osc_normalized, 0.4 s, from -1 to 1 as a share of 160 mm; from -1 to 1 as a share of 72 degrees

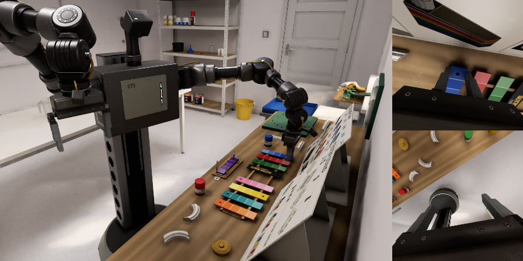R 472 -365 334, 0 0 -100, 0 -100 0, 110. L 565 491 19, 0 0 -100, 29 -96 0, 35. Base. Camera 1125 -531 622, -71 58 -40, 63 77 0

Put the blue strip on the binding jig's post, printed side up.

[0.000, 0.000, 0.000, 0.000, 0.000, 0.000, -1.00, -0.025, -0.019, 0.287, 0.000, 0.000, 0.028, 0.59, 0.000, 0.000, 0.000]
